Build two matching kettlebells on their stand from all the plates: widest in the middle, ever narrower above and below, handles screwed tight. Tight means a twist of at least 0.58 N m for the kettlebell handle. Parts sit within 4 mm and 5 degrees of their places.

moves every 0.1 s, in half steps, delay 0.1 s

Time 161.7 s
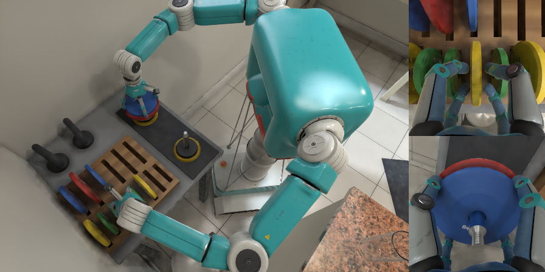C563 R439709398499600499409499459119t500433624i567500624m500566623r435500624e484652456 L441711296463587533501464593033t500523623i524500623m500477623r476500623e529669256

Rt500497500i503500500m500503500r496500500 Lt500495500i495500500m500505500r505500500
Rt500496500i504500500m500504500r496500500 Lt500495500i495500500m500501500r505500500
Rt500496499i504500499m500504500r496500500 Lt500495500i495500500m500499500r505500500
R503500501t500491497i508500497m500509497r491500497 Lt500499499i498500499m500503499r501500499
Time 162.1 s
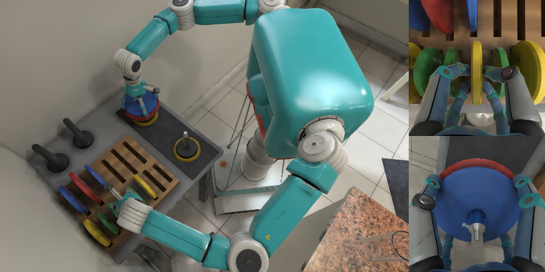C563 R440708397499600499409498459125t500430624i570500624m500569623r432500624e484651456 L441711296462586533501464593024t500517624i519500623m500480624r482500623e529669256

Rt500493496m500508497 Lt500490495i485500492m500517492r514500493
Rt500495497r494500497 Lt500482488i473500482m500530482r526500483
Lt500476484i466500475m500535475r533500476
Ri501500499 Li468500476m500533476
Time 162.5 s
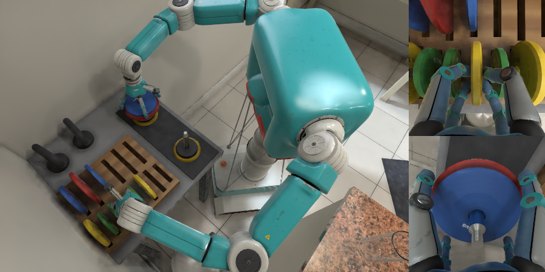C563 R440709397499600499409499459126t500423621i577500621m500577621r424500621e484652456 L441711296463587533501464593018t500515622i516500622m500483622r485500622e529669256

hold
hold
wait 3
R503486501 L503488501
R503474501 L501480502
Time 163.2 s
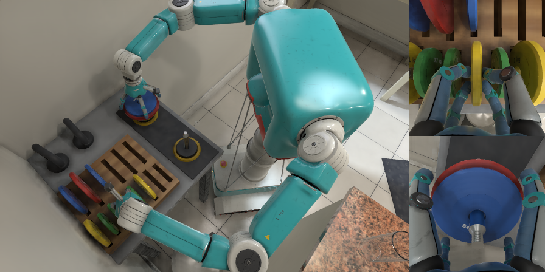C563 R440709398499600499409499459126t500422620i578500620m500578620r422500620e484652456 L441711296463587533501465594018t500514622i516500622m500483622r485500622e529669256

R502454499 L501470502
R503436501 L501462502
R504420495498500501500 L503462501i470500477r531500476
R507420487494500506500t500506503i496500502m500496502r505500502e499460503 L504458500
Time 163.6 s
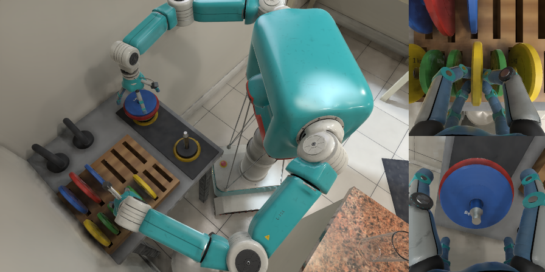C563 R440698397499600499409499459126t500422620i578500620m500578620r422500620e483647456 L440708296463587533501465594015t500512621i514500622m500484622r485500622e529668255

R511442478486500512500t500507503i495500503m500495503r505500503 L504456498
R515466474478500519500 L504456500
R519484472476502522500t500502501i496500502m500495502r504500502 L504454500
R520486465474502523500i496500501r504500501 L503438501
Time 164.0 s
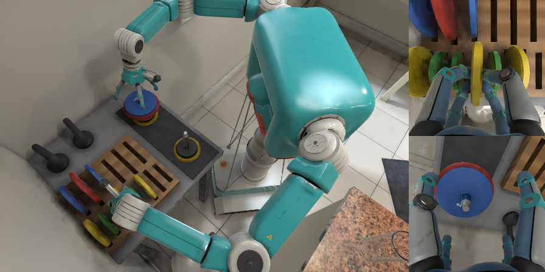C563 R442688392489599487410484460126t500428623i574500623m500574623r427500623e484642460 L441701296463587533501465594015t500512621i514500622m500484623r485500622e528664255

R521488464473500521500t500501500m500497500r503500500 L503428501
R520488465473500521500t500501500i496500501m500496501r503500501e505512527 L504428503
R519488463474500523500t500509503i484500503m500484503r515500503 L504430503
R519486463474500523500t500503501i496500501m500496501r504500501 L506434508
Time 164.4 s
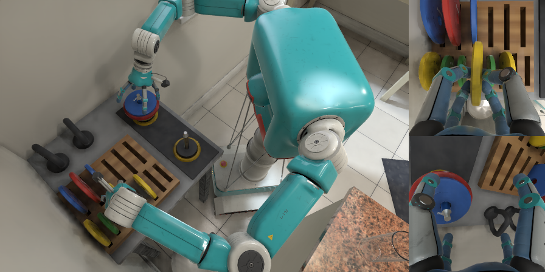C563 R445686383472591468414462466125t500430623i569500624m500568624r431500624e485645467 L441688296463587533501465594015t500512621i514500622m500484623r485500622e527659254

R520488465474500523500t500499499i504500498m500504498r496500498 L510438522
R521490466473502521500 L515444540
R520490465473502521500i506500498m500506498r494500498 L519454553
R519488463474500523500 L523460560
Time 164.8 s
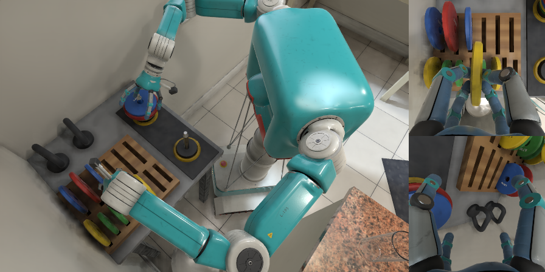C563 R448684375458577452422443476124t500431623i569500623m500568623r431500623e486650470 L442677302463587533501465594015t500512621i514500622m500484623r485500622e525653255

R519488463476500522500i501500500 L525466564
R520490462474500523500 L524468566
R520490462474500523500 L524468566
R519488463474500523500 L525468564
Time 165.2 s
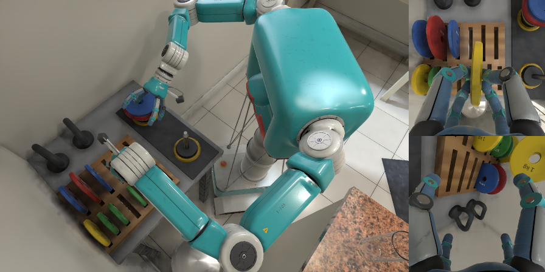C563 R452682366447558439433427489126t500430623i570500623m500569623r430500623e488659470 L447671316463587533501465594015t500512621i514500622m500484623r485500622e521651258

R519488463474500523500 L523468560
R519490463474502523500e515558481 L520470555
R519490463474502523500 L516476539
R519490463474500523500 L512482523
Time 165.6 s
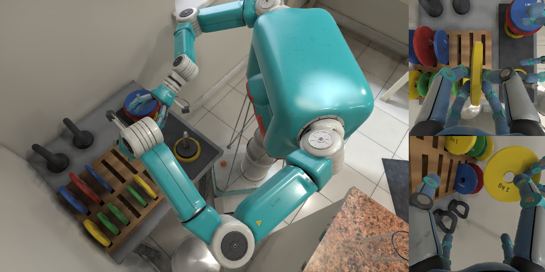C563 R455679358438536430446416505126t500430623i570500623m500570623r430500623e490671466 L451667329463587533501465594015t500512621i514500622m500484623r485500622e516649263

R516490462474500523500
R517490464476500522500
R517490468478502519500
R514492475482502517500 L504490500
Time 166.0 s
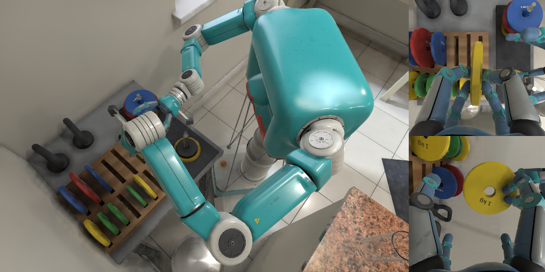C563 R458677350435512425459411521126t500430623i570500623m500570623r430500623e496685460 L451666331463587533501465594015t500512621i514500622m500484623r485500622e515648264

R510494481486500512500
R506494490490500507500
R504494495496500505500
hold
